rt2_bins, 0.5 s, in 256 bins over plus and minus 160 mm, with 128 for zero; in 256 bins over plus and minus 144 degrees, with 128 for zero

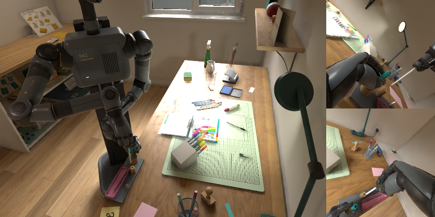R 477 40 201, 1 1 -100, 99 11 1, 0, tips 17 40 124, 24 54 124, 6 50 124, -13 40 63. L 410 53 85, 100 -10 -1, -10 -100 -1, 7, tips 17 -34 123, 25 -58 124, 6 -58 124, -14 -43 56. Base. Camera 1155 15 863, -78 22 -59, 30 95 -5

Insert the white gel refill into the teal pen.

0 96 134 164 128 128 128 255 128 128 128 128 128 128 128 128 128 128 128 128 128 128 128 128 128 128 255 128 128 128 128 128 128 128 128 128 128 128 128 128 128 128
